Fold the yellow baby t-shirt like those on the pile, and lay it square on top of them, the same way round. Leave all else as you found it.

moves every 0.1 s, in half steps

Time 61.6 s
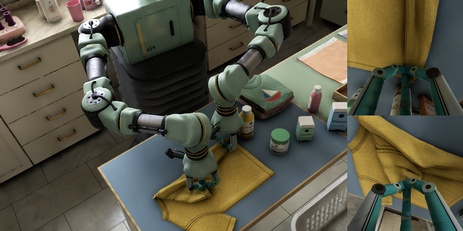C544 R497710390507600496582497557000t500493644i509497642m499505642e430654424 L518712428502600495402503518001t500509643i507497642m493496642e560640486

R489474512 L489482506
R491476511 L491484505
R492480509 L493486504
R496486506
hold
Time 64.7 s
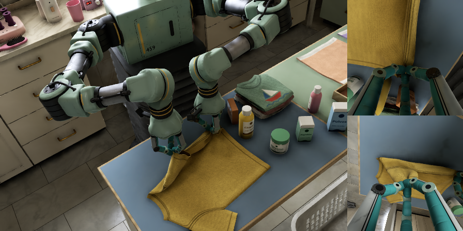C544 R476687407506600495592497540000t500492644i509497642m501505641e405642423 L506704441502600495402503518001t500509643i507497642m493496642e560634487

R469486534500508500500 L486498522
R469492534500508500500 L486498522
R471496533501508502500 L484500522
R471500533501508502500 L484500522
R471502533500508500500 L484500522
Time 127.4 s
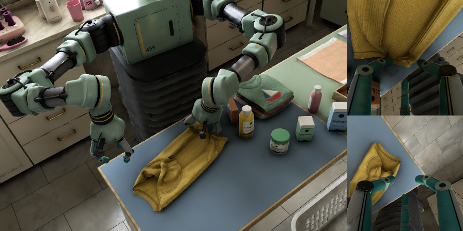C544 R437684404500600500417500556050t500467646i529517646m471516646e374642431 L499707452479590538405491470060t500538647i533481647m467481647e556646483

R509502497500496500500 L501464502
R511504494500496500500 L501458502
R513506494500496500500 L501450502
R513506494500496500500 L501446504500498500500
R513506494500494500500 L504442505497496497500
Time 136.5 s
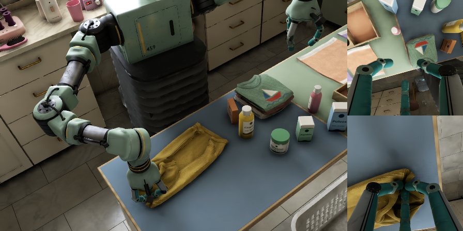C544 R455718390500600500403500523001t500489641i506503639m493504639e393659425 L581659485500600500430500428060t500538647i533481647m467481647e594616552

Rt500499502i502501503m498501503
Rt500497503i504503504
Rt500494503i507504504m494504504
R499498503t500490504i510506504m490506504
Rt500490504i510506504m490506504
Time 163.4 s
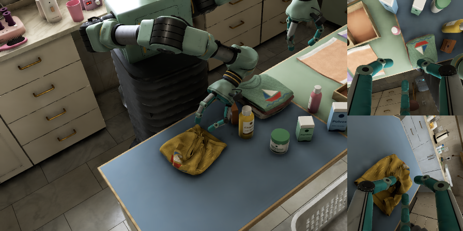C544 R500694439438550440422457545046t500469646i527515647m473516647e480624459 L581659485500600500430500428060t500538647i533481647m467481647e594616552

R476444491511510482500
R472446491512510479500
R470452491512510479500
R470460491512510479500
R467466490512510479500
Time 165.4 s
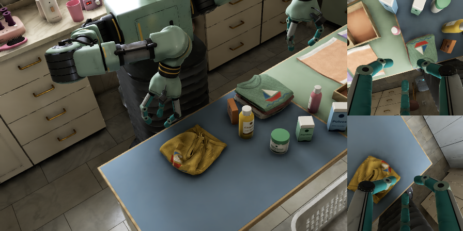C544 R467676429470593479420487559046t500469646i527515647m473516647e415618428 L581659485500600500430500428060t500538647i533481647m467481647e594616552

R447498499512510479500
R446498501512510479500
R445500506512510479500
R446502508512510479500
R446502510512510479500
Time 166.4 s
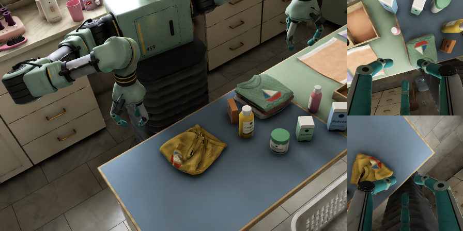C544 R448678431495600497427498568046t500469646i527515647m473516647e382632430 L581658485500600500430500428060t500538647i533481647m467481647e594616552

R473502509505506490500
R479502507504504492500
hold
R493500504
R497498503502500499500
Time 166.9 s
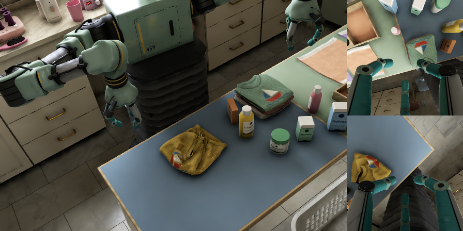C544 R444678433500600500428500570046t500469646i527515647m473516647e376635431 L581658485500600500430500428060t500538647i533481647m467481647e594616552

hold
hold
Ri499500500m501499500
R503498503500502500500t500502500i496498499m504498499
R509498503500504500500t500508498i488493496m511493496
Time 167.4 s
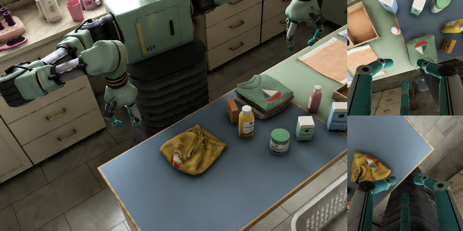C544 R444678433500600500429500570041t500471646i524514646m475514646e375635431 L581659485500600500430500428060t500538647i533481647m467481647e594616552

R520500504500506500500t500503500i496497499m504497499
R529500505500508500500t500499501i503502501m497501501
R540502506500512500500
R547502508500514500500
R551504508499516498500t500499500
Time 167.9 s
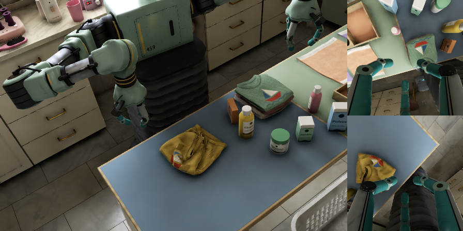C544 R451679433500600501434499575041t500472647i525514646m475514646e382635429 L581659485500600500430500428060t500538647i533481647m467481647e594616552

R551506508499516498500
R551508508497516499500
R553510508500516500500
R554512509500518500500
R551514508500518500500
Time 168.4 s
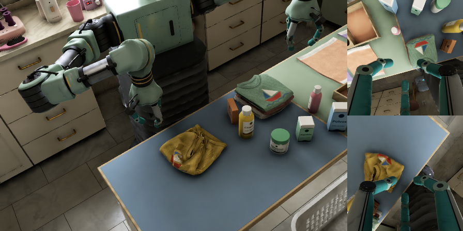C544 R462681435500600500443500582042t500471647i525515646m475514646e393637426 L581659485500600500430500428060t500538647i533481647m467481647e594616552

R549514509500518500500
R549514509500516500500
R549516509500516500500
R549516507499516498500
R547518508499518498500
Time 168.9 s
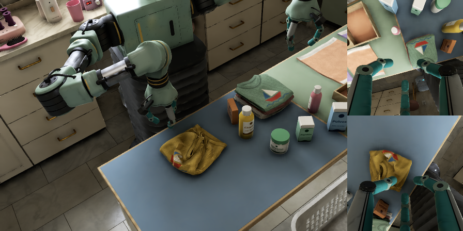C544 R473685436500600500453500588042t500471647i525515646m475514646e404639424 L581659485500600500430500428060t500538647i533481647m467481647e594616552

R545518508500518500500e551528494
R545520508500518500500e551524496
R544522506500516500500e552524497
R544526506499516498500e548526499
R542530507499516498500
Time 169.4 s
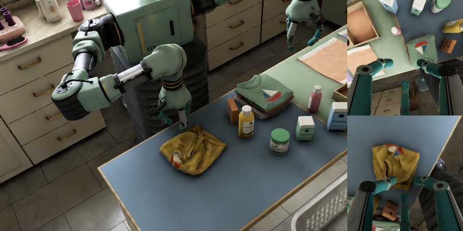C544 R482690437500600500464500593042t500471647i525515646m475514646e414644423 L581659485500600500430500428060t500538647i533481647m467481647e594616552

R540532508499518498500
R538532506500516500500
R534530506500514500500
R529526505500512500500
R520520504500510500500
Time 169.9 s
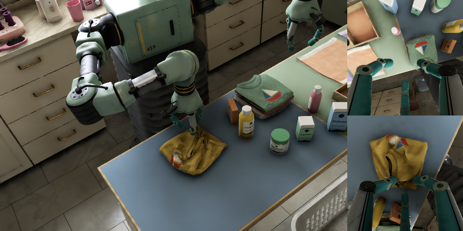C544 R490696439500600501474499597042t500471647i525515646m475514646e421649423 L581659485500600500430500428060t500538647i533481647m467481647e594616552

R514514504
R507506502497504499500
hold
hold
R496498501500500500500
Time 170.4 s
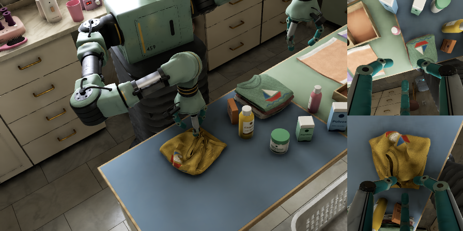C544 R491698439500600500476500597042t500471647i525515646m475514646e424650423 L581659485500600500430500428060t500538647i533481647m467481647e594616552

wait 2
R498500501499500503500
R499502503496500506500
R502506506489500510500
R502510506484500514500
R503512508481500519500
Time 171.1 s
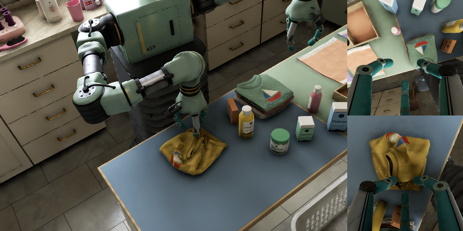C544 R491699439496600495476504597042t500471647i525515646m475514646e427649424 L581659485500600500430500428060t500538647i533481647m467481647e594616552

R501516508480500522500
R502516506480500522500
R499516504478500522500
R499516503478500522500
R499516503478500522500
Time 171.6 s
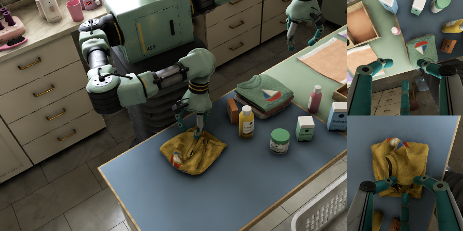C544 R492702439481596481475514596042t500471647i525515646m475514646e437643426 L581659485500600500430500428060t500538647i533481647m467481647e594616552

R499516503478500522500
R499516503480500522500
R496516501483500518500e547482520
R496516499487500513500e535486516
R493514498
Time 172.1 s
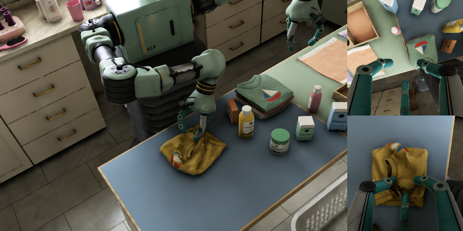C544 R491706439467589469472522593042t500471647i525515646m475514646e447640430 L581659485500600500430500428060t500538647i533481647m467481647e594616552

R492514496
R492510496498500501500
R493508498
R496504499
hold
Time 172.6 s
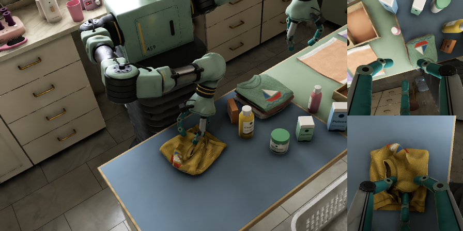C544 R490708438466588467472524593042t500471647i525515646m475514646e447640430 L581659485500600500430500428060t500538647i533481647m467481647e594616552

hold
hold
Rt500502500i498499500m502499500
Rt500506498i493496498m508496498
R496498499t500513496i485491494m515492494
Rt500516493i480488490m520489490
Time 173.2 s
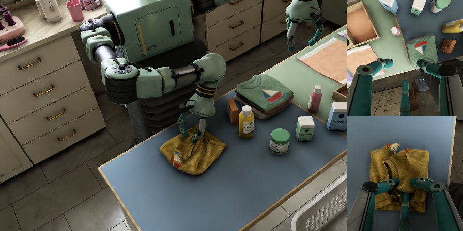C544 R490709438466588467472524593020t500481644i515509643m485509643e447640430 L581659485500600500430500428060t500538647i533481647m467481647e594616552

Rt500513495i485491492m515492492
Rt500507498i492495497m508495497
Rt500504500
R498500501t500505499i493497498m507497498
R497500499t500506498i492496497m508496497
R496500499t500507498i491496496m509496496
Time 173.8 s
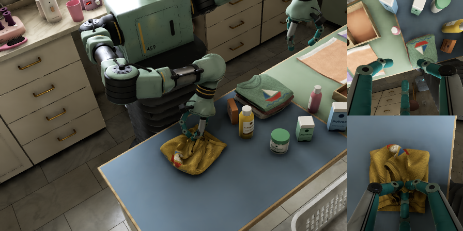C544 R490709438466588467472524593004t500488643i509504642m492504641e447640430 L581659485500600500430500428060t500538647i533481647m467481647e594616552

Rt500506498i492497497m508497497
Rt500507498i491496496m509496496
Rt500509496i488494494m511494494
R497498499i488494493m512494493
Rt500510495i487493492m513493493
R496500499
hold
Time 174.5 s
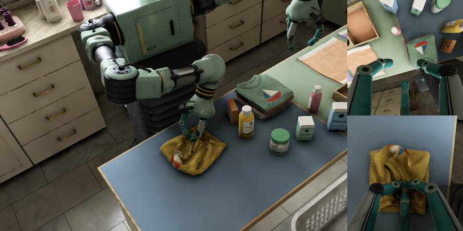C544 R490709438466588467472524593003t500489644i508504643m492504643e447640430 L581659485500600500430500428060t500538647i533481647m467481647e594616552

Rt500511495i486493492m513493492
R496498499
Rt500511494
Rt500512494m514493491
Ri485492491
hold
hold
Rm515492491
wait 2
R499496503t500512493
R498494507
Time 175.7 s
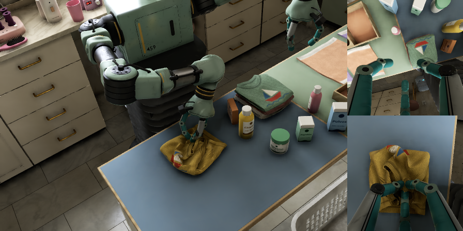C544 R490709438466588467472524593003t500490645i508504644m492504644e446641430 L581659485500600500430500428060t500538647i533481647m467481647e594616552

R499492511501500497500
R499490515
R500488519
R499488522502500499500
R499490523501500497500
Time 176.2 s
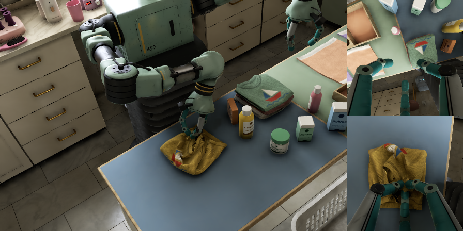C544 R490708441467589468472523593003t500490645i508504644m492504644e447640430 L581659485500600500430500428060t500538647i533481647m467481647e594616552

R499492523503500497500
R499494523
R499494523
R499496523504500499500
R499498523
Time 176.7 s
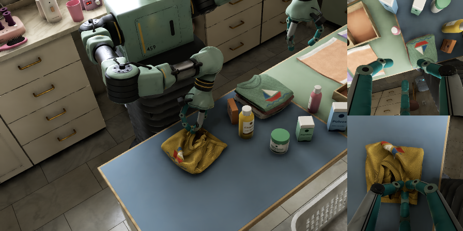C544 R490707445469590469472522594003t500490645i508504644m492504644e448640431 L581659485500600500430500428060t500538647i533481647m467481647e594616552

R499502522503500497500
R499504522
R499506522
R499506523501500497500
R499508522
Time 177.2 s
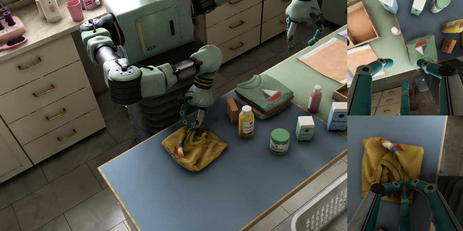C544 R491708449470591471473521594003t500490645i508504644m492504644e449642431 L581659485500600500430500428060t500538647i533481647m467481647e594616552

R498508520503502497500
R497508516
R497506511
R496502508
hold
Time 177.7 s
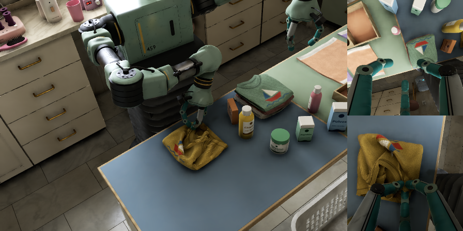C544 R491710452471591472474520594003t500490645i508504644m492504644e450644431 L581659485500600500430500428060t500538647i533481647m467481647e594616552

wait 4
Rt500510494i487493492m513493492
Rt500500498i498500498m502500498
Rt500488501i510507502m489507502
Rt500484502i515510503m485510503
Rt500485502i515509503m485509503
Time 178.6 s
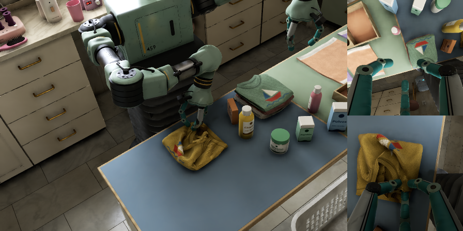C544 R491710452471591472474520594022t500480646i516509645m484509645e450644431 L581659485500600500430500428060t500538647i533481647m467481647e594616552

Rt500493501i508505501m492505501
hold
hold
R499496503
R501496504
R506492506
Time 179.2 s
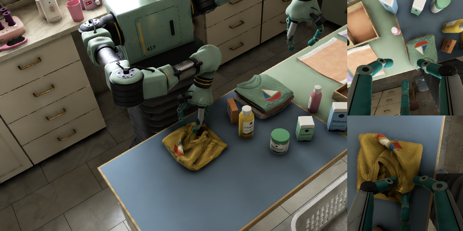C544 R491710452471591472474520594039t500472647i524514646m476514646e450644431 L581659485500600500430500428060t500538647i533481647m467481647e594616552

R512490511
R515486512
R513482513
R511476509
R508470506
